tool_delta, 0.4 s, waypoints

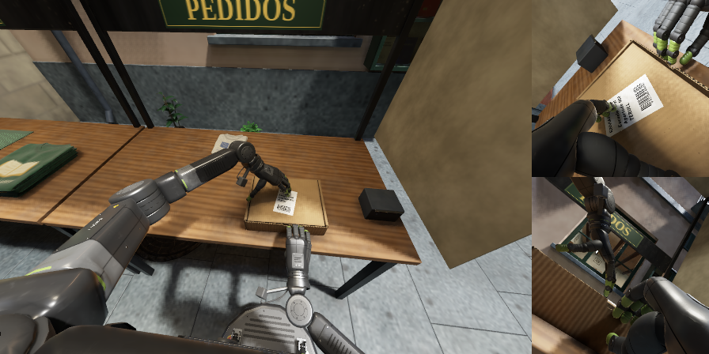R 86 589 291, 5 54 84, 3 -84 54, 21, tips 15 29 124, 21 64 125, 4 65 126, -12 65 122, -28 67 109. L 17 556 457, -3 99 12, -99 -4 12, 96, tips 74 29 98, 23 -120 118, 4 -123 122, -14 -120 117, -31 -111 97. Base. Camera 1463, 0 72 70, 100 0 0

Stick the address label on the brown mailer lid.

R500500501500500500501t500500500i500500500m500502500r500500500l500500500 L501500502t500500500i500500500m502502501r500500500 B500500500
